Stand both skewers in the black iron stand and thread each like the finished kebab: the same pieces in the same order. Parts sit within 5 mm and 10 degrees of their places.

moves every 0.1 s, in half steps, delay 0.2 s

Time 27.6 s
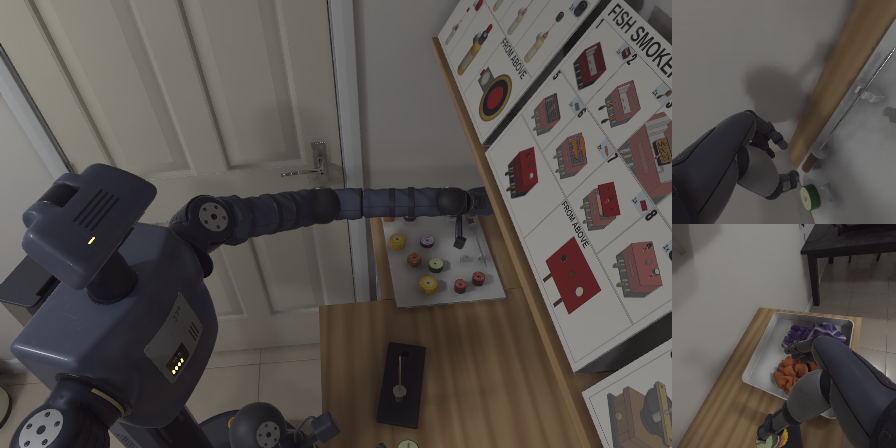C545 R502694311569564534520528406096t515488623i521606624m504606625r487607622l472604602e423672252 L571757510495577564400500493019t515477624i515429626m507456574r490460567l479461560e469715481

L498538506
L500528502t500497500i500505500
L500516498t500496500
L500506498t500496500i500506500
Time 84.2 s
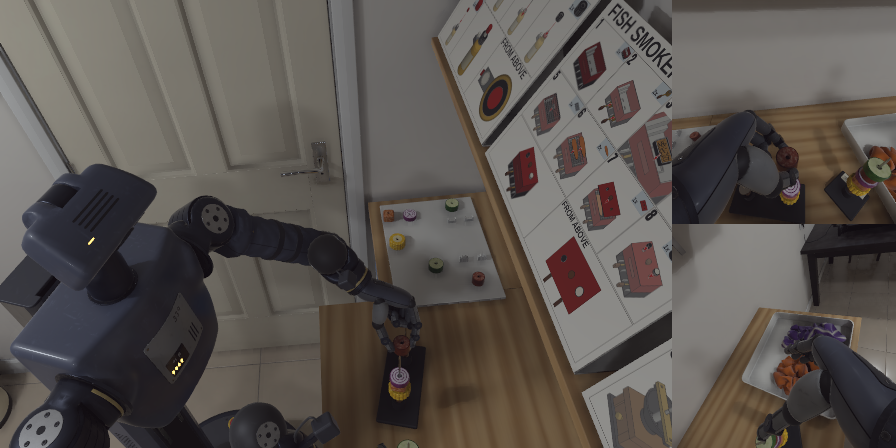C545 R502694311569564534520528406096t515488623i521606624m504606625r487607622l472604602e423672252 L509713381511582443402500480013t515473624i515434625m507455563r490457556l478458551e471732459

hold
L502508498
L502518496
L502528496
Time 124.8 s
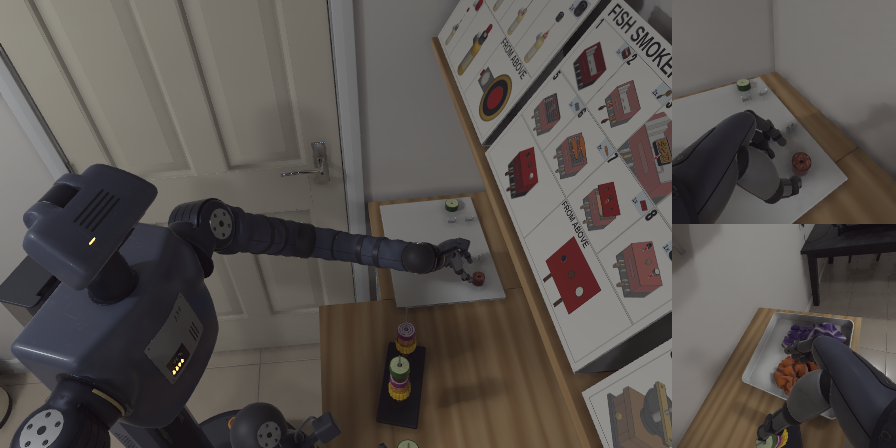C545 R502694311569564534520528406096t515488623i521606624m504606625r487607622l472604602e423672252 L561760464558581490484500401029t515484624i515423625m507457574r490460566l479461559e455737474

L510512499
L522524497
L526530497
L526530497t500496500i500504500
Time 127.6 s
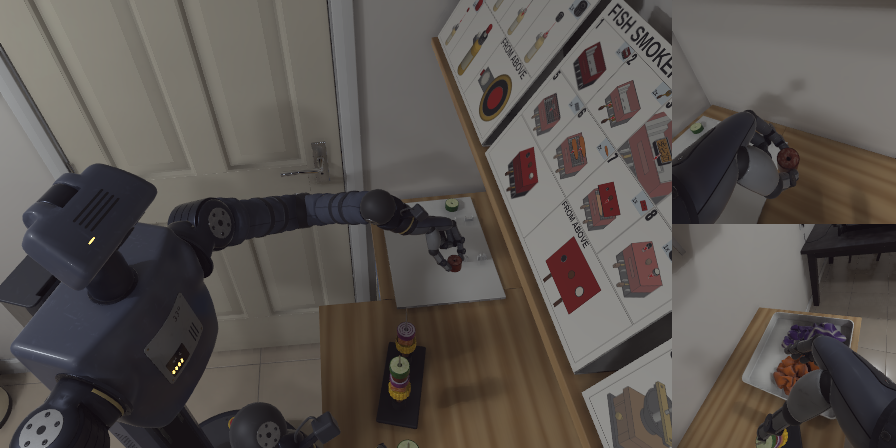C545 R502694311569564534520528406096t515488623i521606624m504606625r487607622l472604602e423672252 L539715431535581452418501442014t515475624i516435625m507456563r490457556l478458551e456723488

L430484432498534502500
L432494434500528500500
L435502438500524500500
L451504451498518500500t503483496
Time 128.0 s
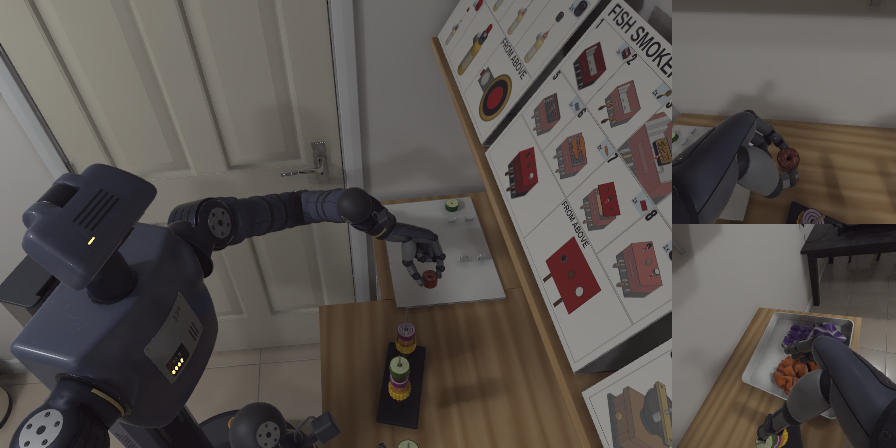C545 R502694311569564534520528406096t515488623i521606624m504606625r487607622l472604602e423672252 L525711418523581445408500462014t515475624i516435625m507456563r490457556l478458551e456723488

L468506468500512502500
L485504485500506502500
hold
L500500498
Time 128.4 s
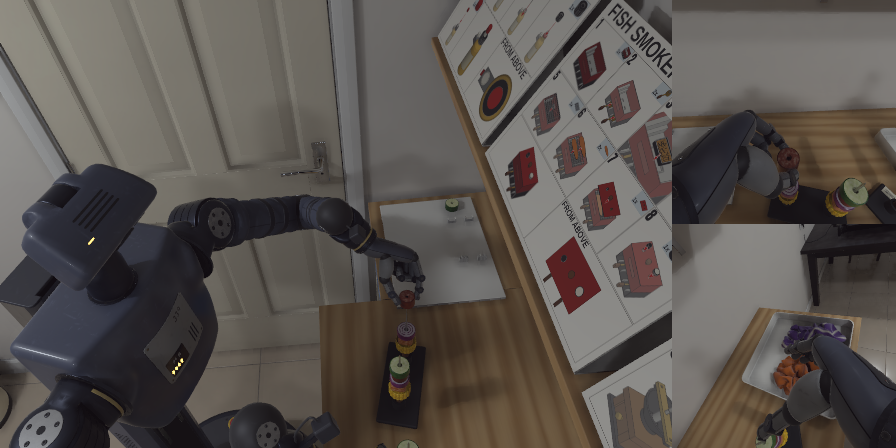C545 R502694311569564534520528406096t515488623i521606624m504606625r487607622l472604602e423672252 L515712408516581443404500473014t515474624i516435625m507456563r490457556l478458551e456725486

hold
L500502500
L502508500
L502516500
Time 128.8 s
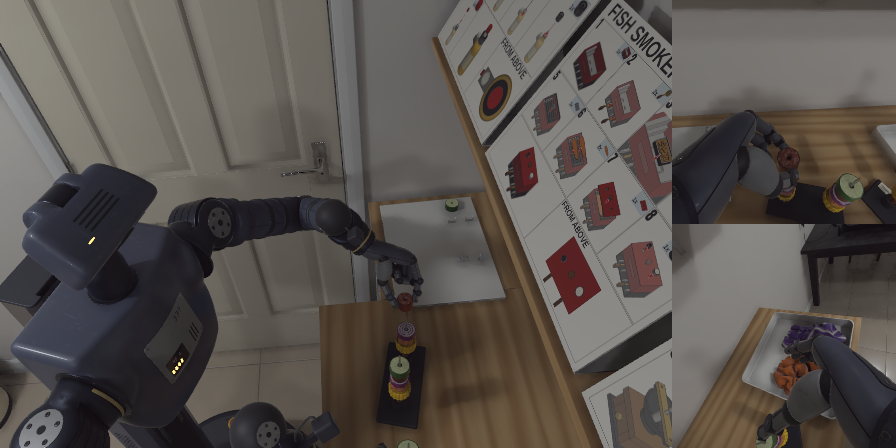C545 R502694311569564534520528406096t515488623i521606624m504606625r487607622l472604602e423672252 L515713408516581443404500473014t515474624i516435625m507456563r490457556l478458551e456725486

L504526500
L504534498
L502550498
L500564498
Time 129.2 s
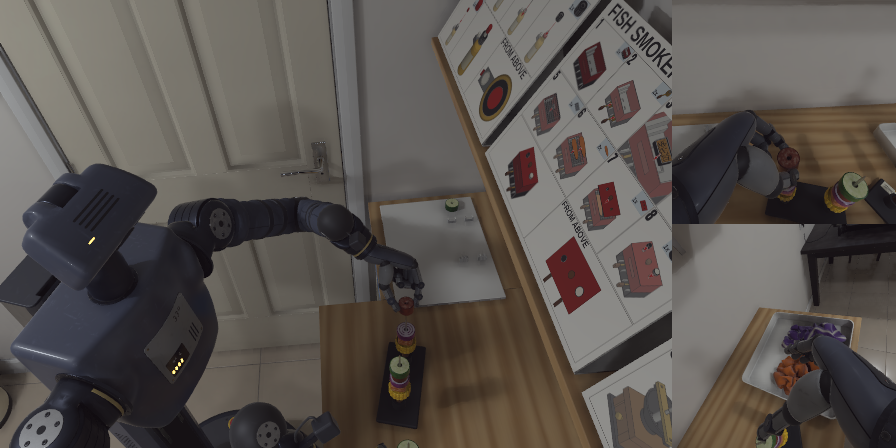C545 R502694311569564534520528406096t515488623i521606624m504606625r487607622l472604602e423672252 L516718408516581443404500473014t515474624i516435625m507456563r490457556l478458551e453727487

L496564498
L496554498t502487497i501511497
L500540498t500496499i500504499
L502528500t500501500i500499500
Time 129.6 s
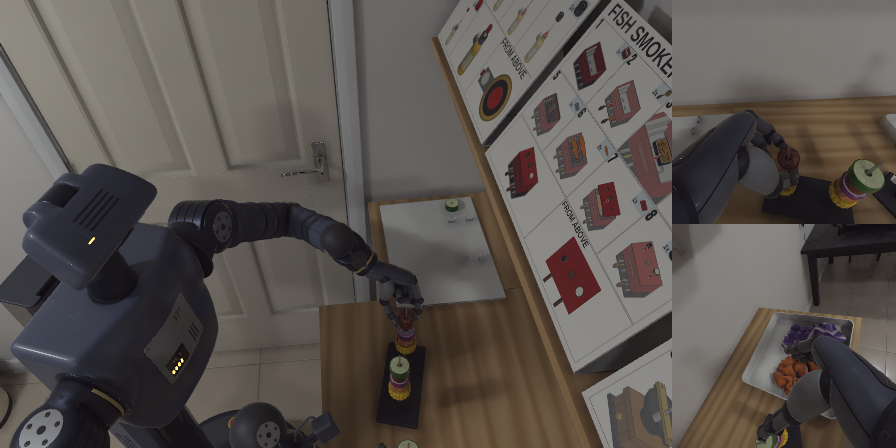C545 R502694311569564534520528406096t515488623i521606624m504606625r487607622l472604602e423672252 L515732407516581443404500473014t516474624i516434625m507456563r490457556l478458551e444732487

L500514502t500502500i501498500
Lt500503500i501497500
Lt500504500i500496500
Lt500508500i500491500m500501505r500502504l501502504
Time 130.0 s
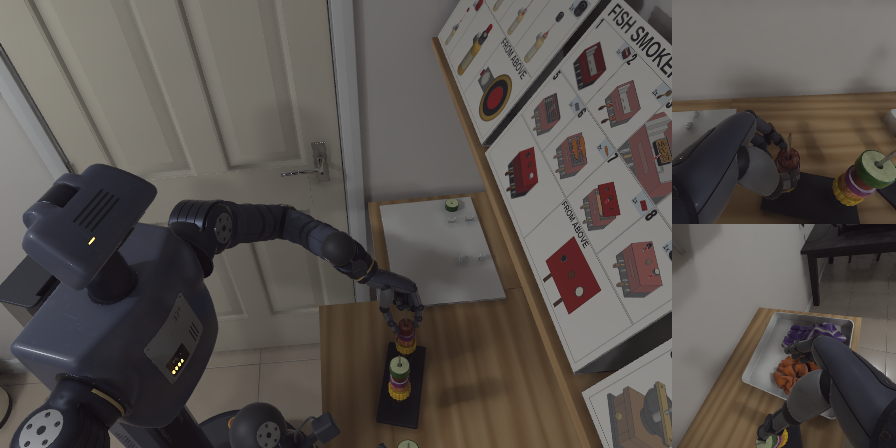C545 R502694311569564534520528406096t515488623i521606624m504606625r487607622l472604602e423672252 L515735407516581443404500473018t515477624i516432625m507456563r490457556l478458551e442733488

Lt500506500i499493500m500500506l500501503
Li499495500m499499507r500502507l501502506
L500500504m499500506r500500504l500501503
L499500522500498500500m500501505r500500504l500500503e487484521
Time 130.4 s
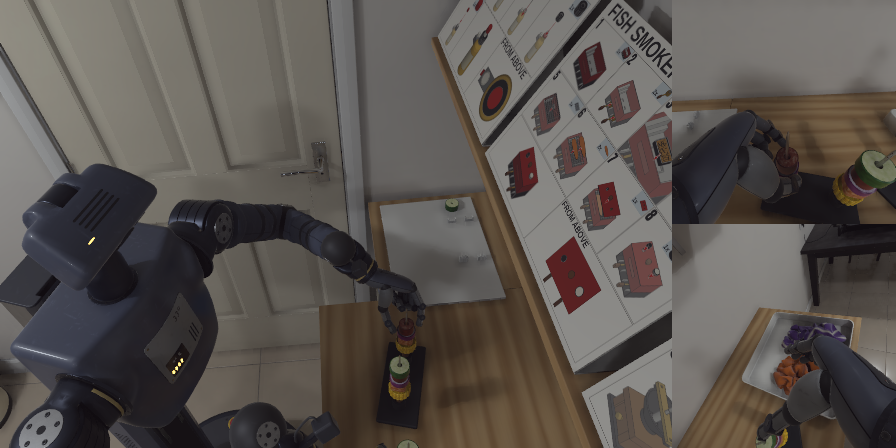C545 R502694311569564534520528406096t515488623i521606624m504606625r487607622l472604602e423672252 L515735407516581443404500473029t515484624i515424625m506455570r490459561l478460556e442733488

L500500544500496500500m500501503l500500502
L504498572500492500500r500500502
L507498597500484500500m500500501r500500502
L508500605500480500500l501500501
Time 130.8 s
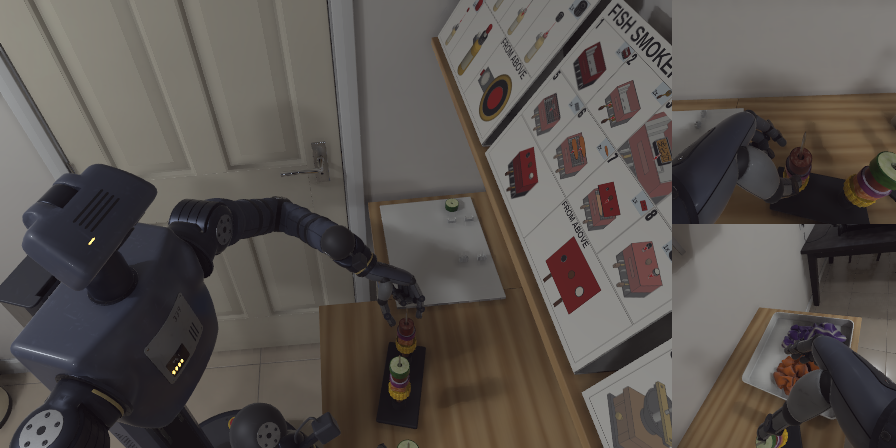C545 R502694311569564534520528406096t515488623i521606624m504606625r487607622l472604602e423672252 L516735417518581444405500470029t515484624i515423625m506457574r490459564l478460558e436728494

L508504603500476500500r500501501
L512508605500472500500
L516510607500472500500l500501501
L520510607500470500500
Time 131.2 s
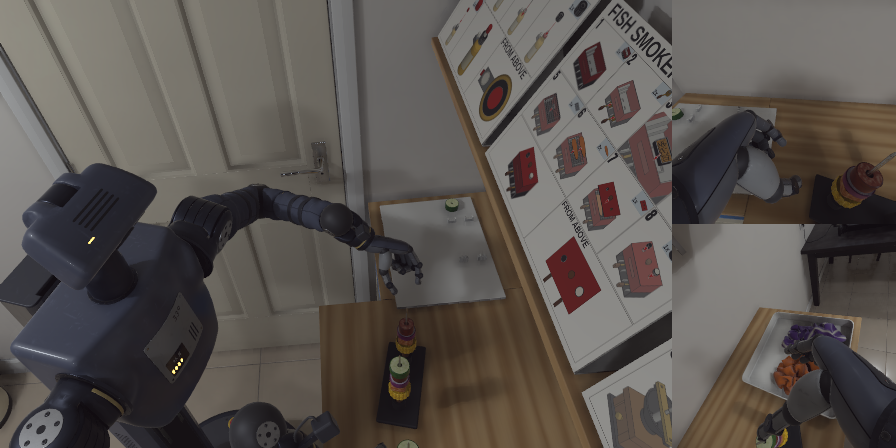C545 R502694311569564534520528406096t515488623i521606624m504606625r487607622l472604602e423672252 L518735440528580447412500453029t515484624i515423625m506457574r490460566l479460559e422726500

L520514603502468500500t500503500i500496500
L519518599502466500500e478510495
L517518599500464500500e482510493
L517518599500464500500e490512491
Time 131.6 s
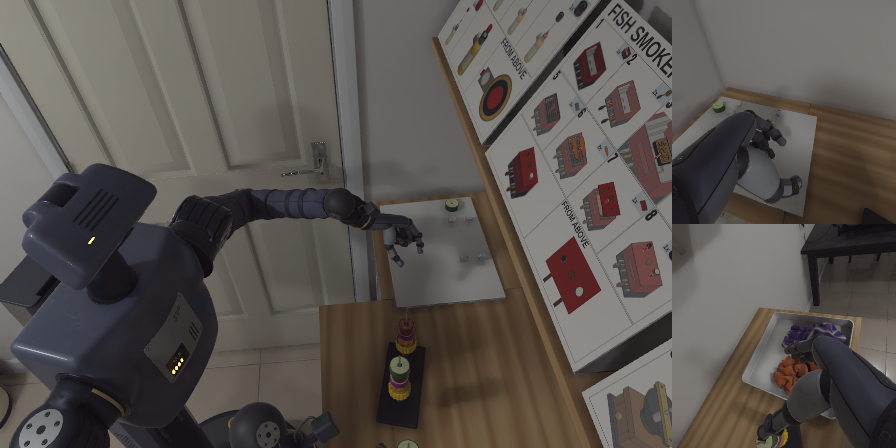C545 R502694311569564534520528406096t515488623i521606624m504606625r487607622l472604602e423672252 L523738463539580455425500434032t515486624i515420625m506457574r490460566l478461560e415728499

L519520597502466500500e498510492
L525518598502466500500e508508494
L527518598500466500500e518506495
L531520596500466500500e524504495
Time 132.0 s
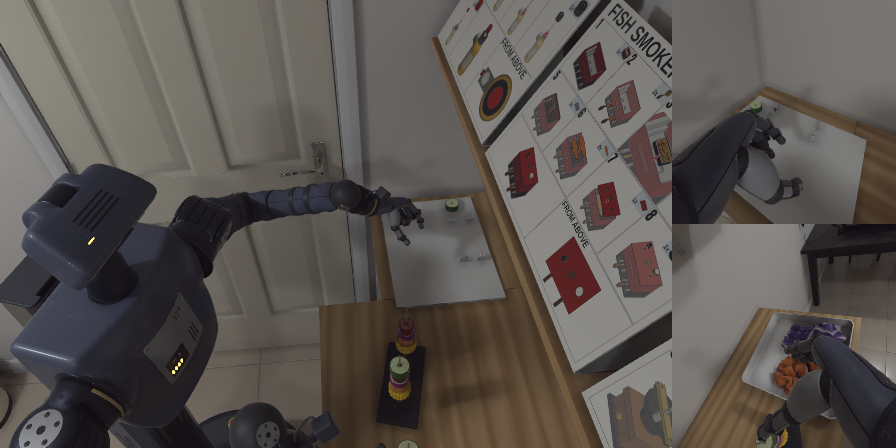C545 R502694311569564534520528406096t515488623i521606624m504606625r487607622l472604602e423672252 L529743488550580468447500415034t515487624i515419625m506457574r490460566l478461560e415730497

L533522596502468500500e530502496
L537524594502468500500e538500496
L543526591500470500500e548498497
L547530585500472498500e554496495
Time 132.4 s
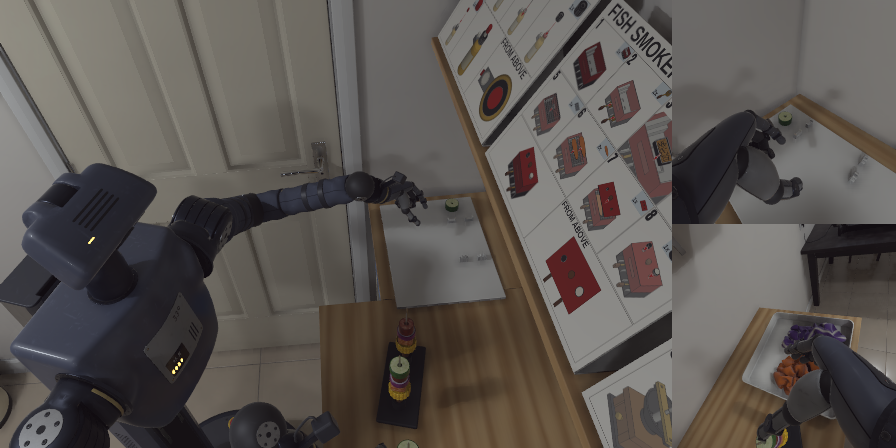C545 R502694311569564534520528406096t515488623i521606624m504606625r487607622l472604602e423672252 L535747507556581480466500406034t515487624i515419625m506457574r490460566l478461560e422730496

L552534579502474498500
L556536571502478500500
L559538563502482500500
L547534547502488500500
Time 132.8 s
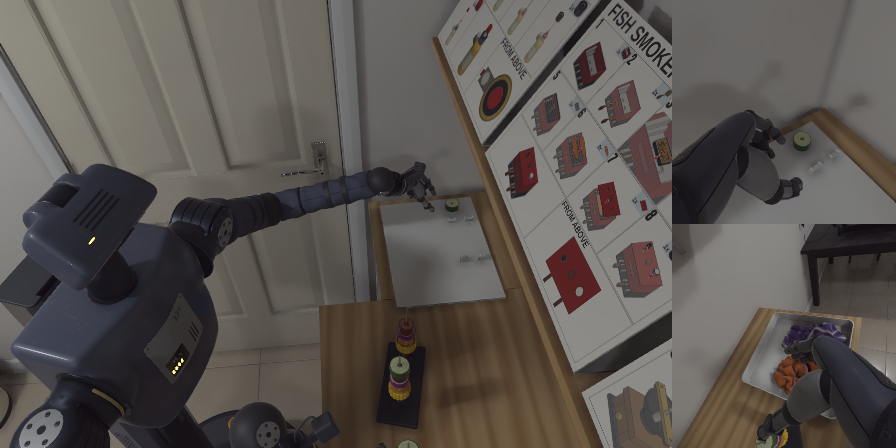C545 R502694311569564534520528406096t515488623i521606624m504606625r487607622l472604602e423672252 L546755525559580490484499401034t515487624i515419625m506457574r490460566l478461560e435729494

L535526528
L517514511
hold
hold
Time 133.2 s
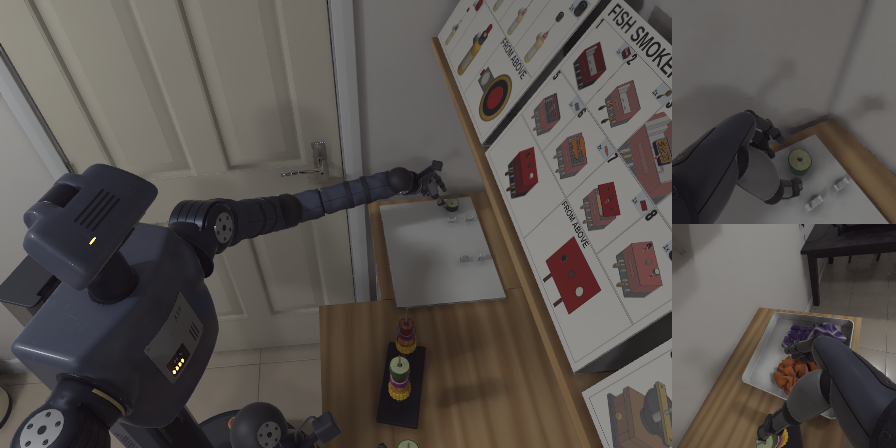C545 R502694311569564534520528406096t515488623i521606624m504606625r487607622l472604602e423672252 L554761533559581494490500401034t515487624i515419625m506457574r490460566l478461560e445728491

hold
L510512501500498500500
L520526501
L524534501
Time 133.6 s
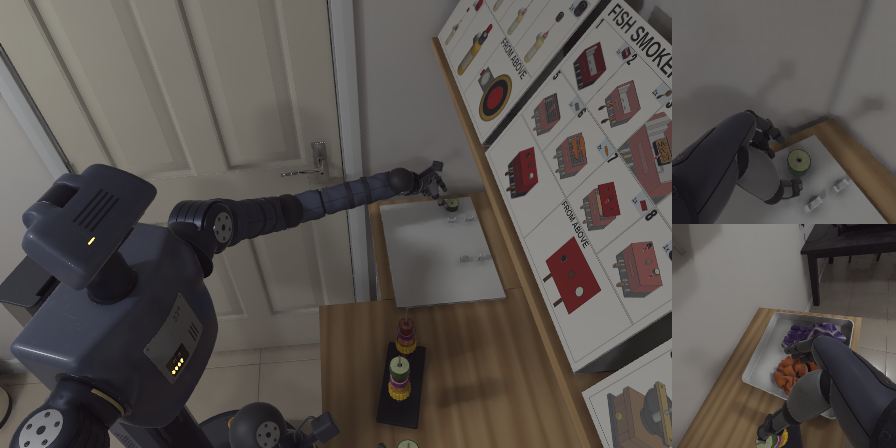C545 R501694311569564534520528406096t515488623i521606624m504606625r487607622l472604602e423672252 L555761533559581494490500400034t515487624i515419625m506457574r490460566l478461560e446728490

L522534501t500495500i500504500
L514526503t500487500i500512500
L506518502i500512500
L502508502t500499500i500502500
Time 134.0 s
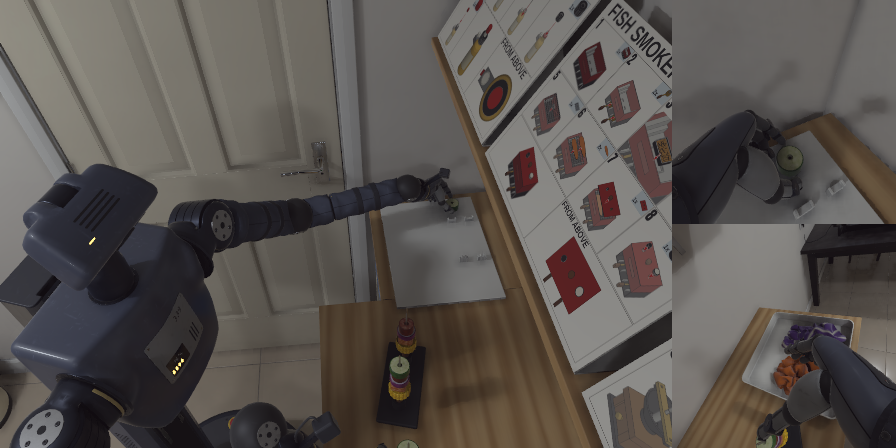C545 R502694311569564534520528406096t515488623i521606624m504606625r487607622l472604602e423672252 L560769533559581494490500400023t515479624i515427626m506457574r490460566l478461560e451729487

Lt500496499i501505499m500500499r500500499l501499499
Lt501489497i502511497m500500497r500500497l501500497
Lt501484496i502516496
L500498500m500500497r500500497l501500497
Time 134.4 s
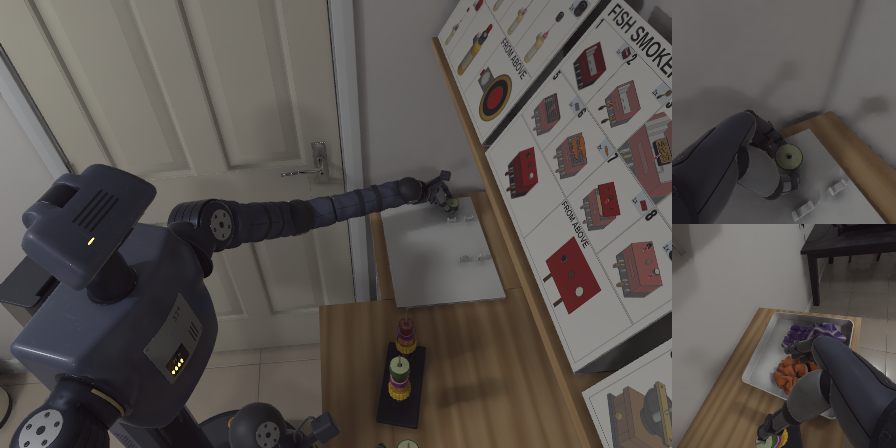C545 R502694311569564534520528406096t515488623i521606624m504606625r487607622l472604602e423672252 L560770533559581494490500400020t515477624i516429625m506457573r490460565l479461559e452729486

L500482500t501484497i502516496m500500497r500500497l501499497
L498464496500502500500m500500497
L493456478500506500500m500500497r500500497l500500498e479494519
L486458455500510500500i501516496m500500497r500499497l500500498e465500522
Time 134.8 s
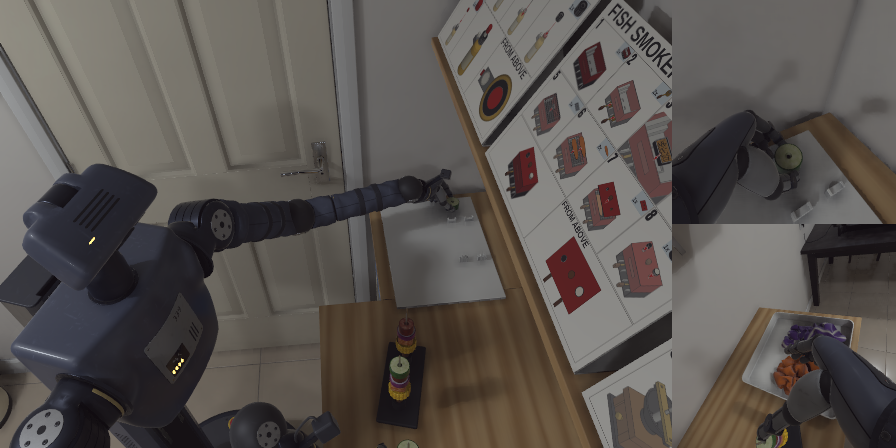C545 R502694311569564534520528406096t515488623i521606624m504606625r487607622l472604602e423672252 L560766533559581494490500401018t515476624i516430625m506457569r490460561l479460555e451728487

L478454435500516500500
L470450418498522500500m500500497r500499498l500499498
L469448410498526500500
L469448408500530500500
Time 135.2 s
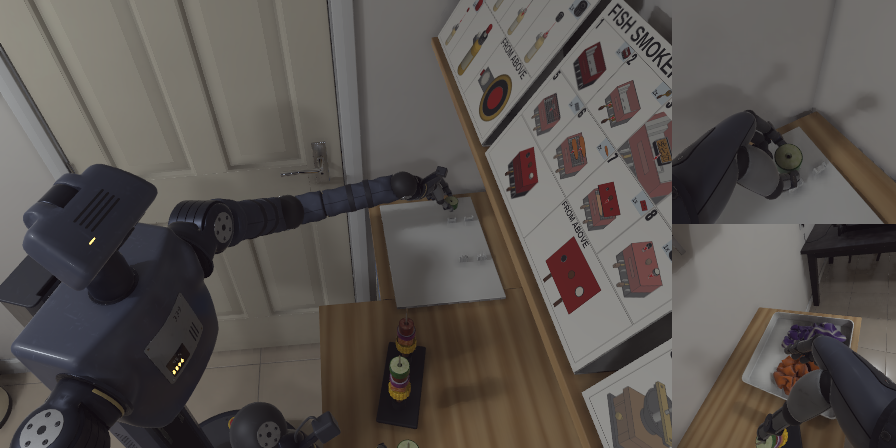C545 R502694311569564534520528406096t515488623i521606624m504606625r487607622l472604602e423672252 L555756520558580488479500402018t515476624i515430625m506456566r490459558l479460553e442729492

L469448408500532500500m500499498r500499499l500499499e459490522
L467450410500534500500e465486522
L467452410498534500500e471486518
L469454408498536500500m500499499r500499499e477486517
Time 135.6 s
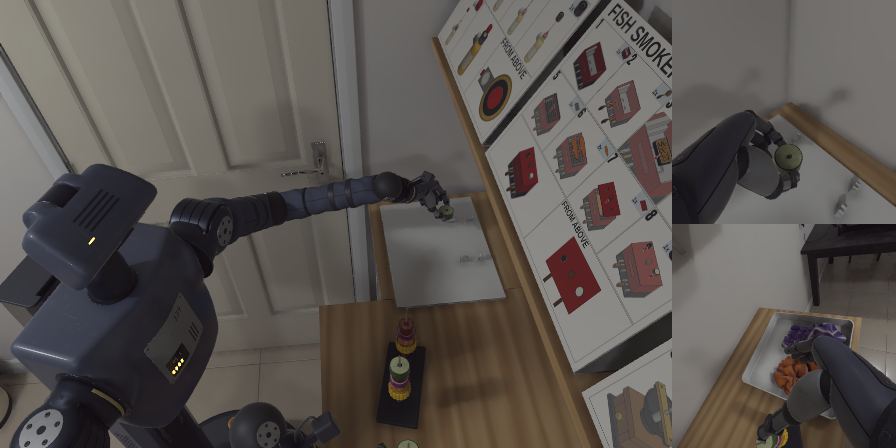C545 R502694311569564534520528406096t515488623i521606624m504606625r487607622l472604602e423672252 L548745499554580475457501410019t515476624i515430625m506456563r490458557l478459551e433728496

L469454406500538500500
L469456406500538500500
L473458404498538502500
L475462404498538502500
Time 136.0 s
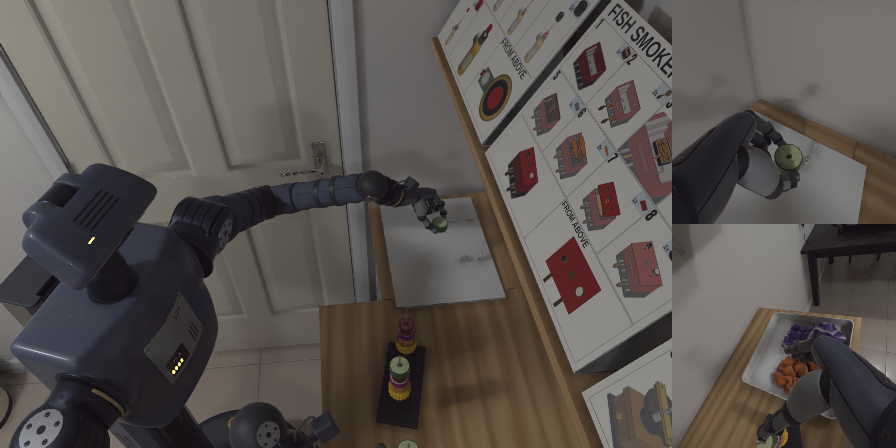C545 R502694311569564534520528406096t515488623i521606624m504606625r487607622l472604602e423672252 L540734476544580460432501426019t515476624i515430625m506455562r490458556l478459551e429725499

L473460402500536500500e511478513
L469456402500534500500
L467454402498534500500
L467454402498532500500
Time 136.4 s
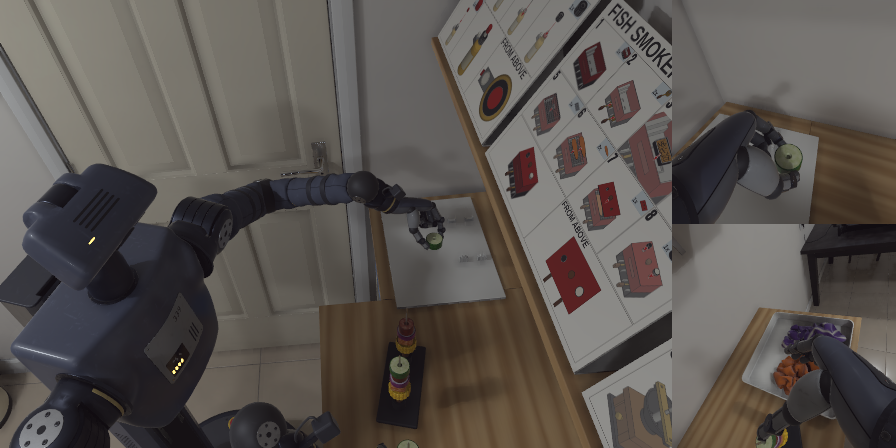C545 R502694311569564534520528406096t515488623i521606624m504606625r487607622l472604602e423672252 L534726457534581452417501444019t515476624i515430625m506455562r490458556l478459551e432721501

L467458404500530500500
L467464404500528500500
L467468402498524500500e544470498
L465472402498520500500
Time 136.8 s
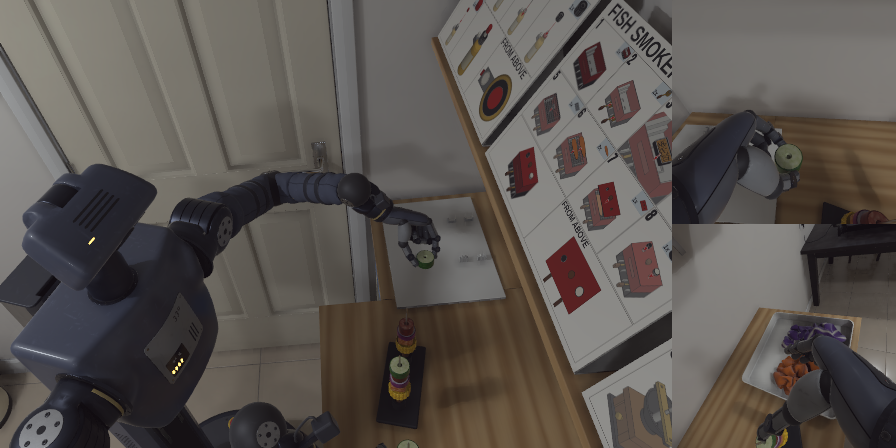C545 R502694311569564534520528406096t515488623i521606624m504606625r487607622l472604602e424672252 L525717433521581445406501466019t515476624i515430625m506455562r490458556l478459551e439715502

L463480404498512500500
L465488410
L472496428
L479500451
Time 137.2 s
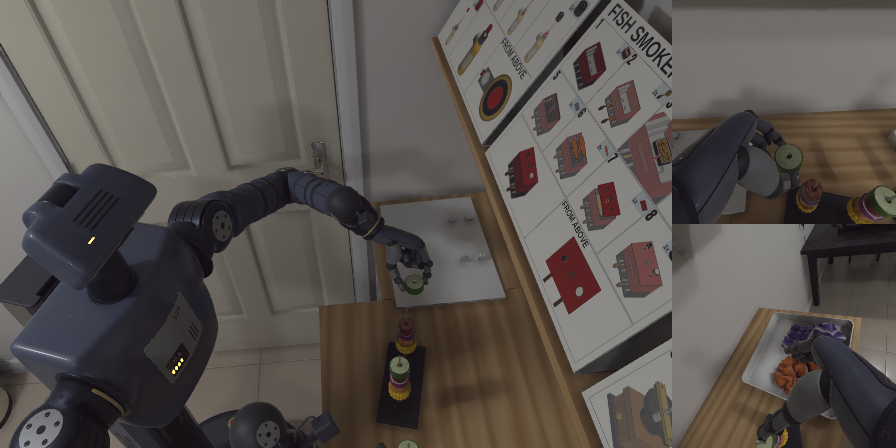C545 R502694311569564534520528406096t515488623i521606624m504606625r487607622l472604602e424672252 L518713415517580443404501472019t515476624i515430625m506455562r490458556l478459551e451714497

L487502475
hold
hold
Lt500484496
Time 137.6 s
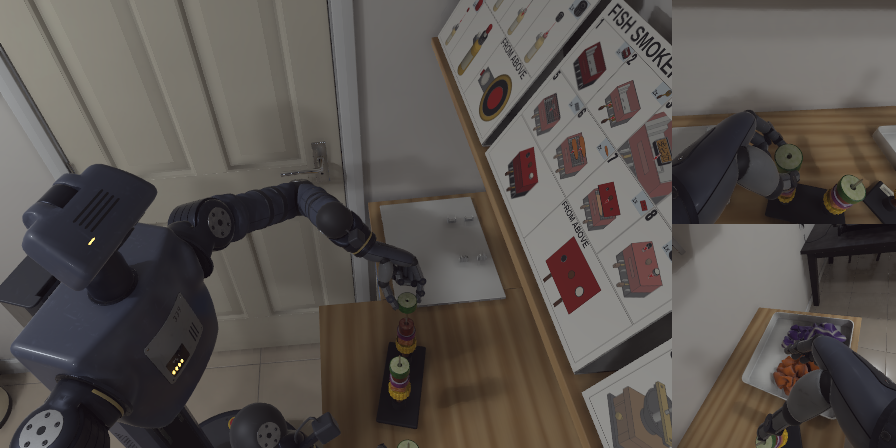C545 R502694311569564534520528406096t515488623i521606624m504606625r487607622l472604602e423672252 L515714408517580443404500472019t515476624i515430625m506455562r490458556l478459551e455717493

L500500500
L498510500
L496520502
L496530502
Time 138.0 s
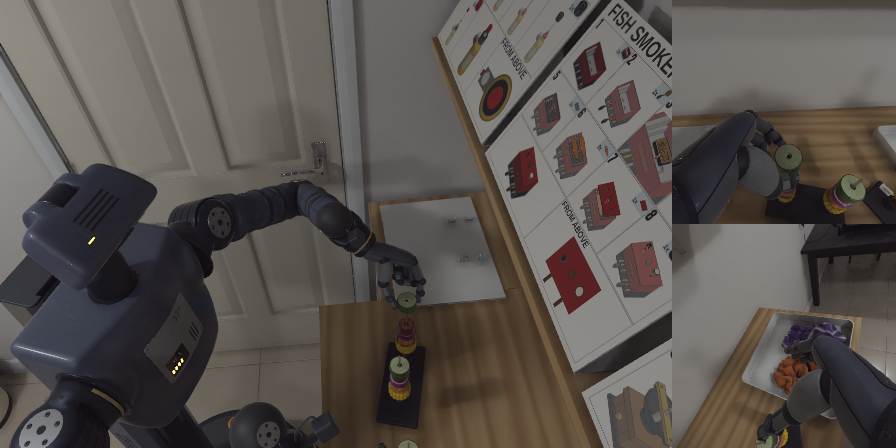C545 R502694311569564534520528406096t515488623i521606624m504606625r487607622l472604602e423672252 L515715408517580443404500473019t515476624i515430625m506455562r490458556l478459551e455717493

L498538502
L500550500
L498556498t501488497i502512497
L498544496t500496499i501504499
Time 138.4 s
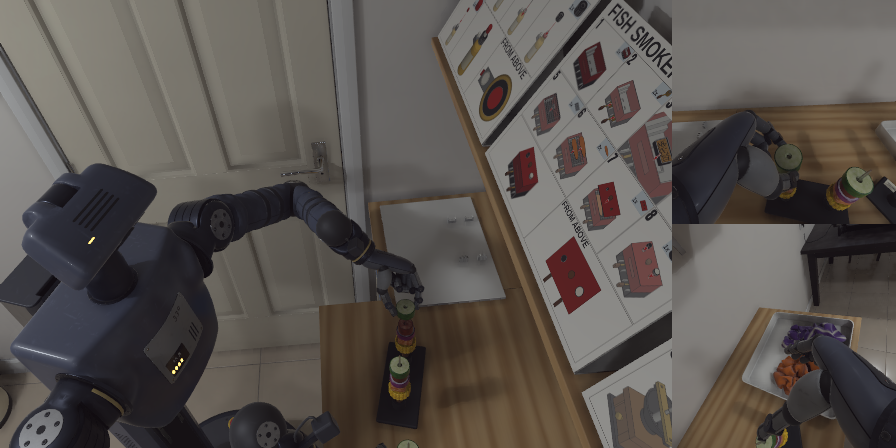C545 R502694311569564534520528406096t515488623i521606624m504606625r487607622l472604602e423672252 L515723408517580443404500473019t515476624i515430625m506455562r490458556l478459551e450720494

L498528498t500501500i500499500
L500514500502500500500t500502500i500498500
Lt500503500i500497500
L500500500t500504500i500496500
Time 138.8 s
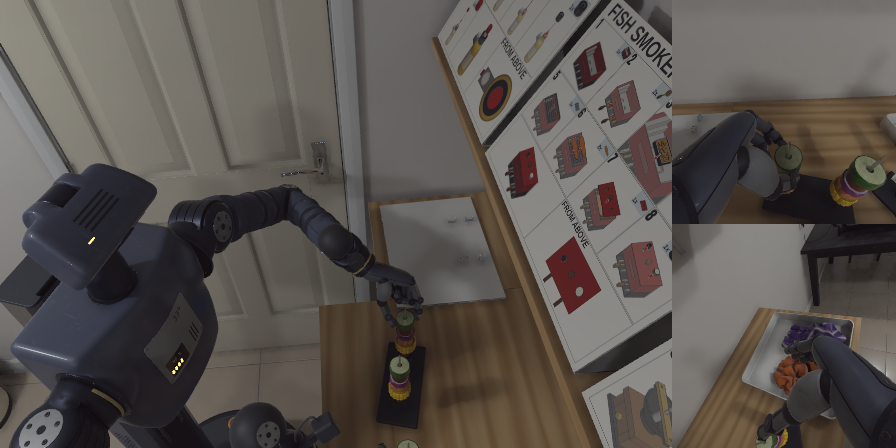C545 R502694311569564534520528406096t515488623i521606624m504606625r487607622l472604602e423672252 L515730408517580443404500473022t515478624i515428625m506455562r490458556l478459551e446723494

Lt500508500i500492500m500501505r500500503l500500503
Li500494500m500502507r500501504l500501503
Lm500501508r500500505l501502506
Lm500500506r500500504
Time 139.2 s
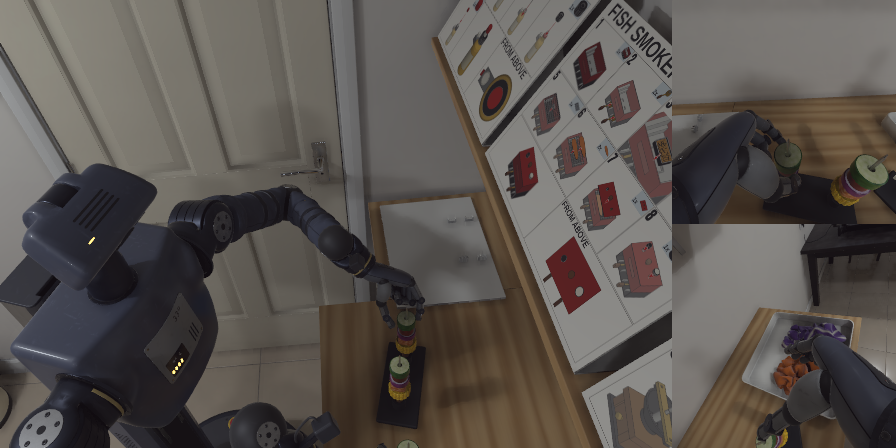C545 R502694311569564534520528406096t515488623i521606624m504606625r487607622l472604602e423672252 L515730408517581443404500473032t514485624i515421625m506456567r490458559l478459553e446723494

L500496500m500500505r499500503l500500503
L504484508l500500502
L507466516r500500502l500500502
L511446525
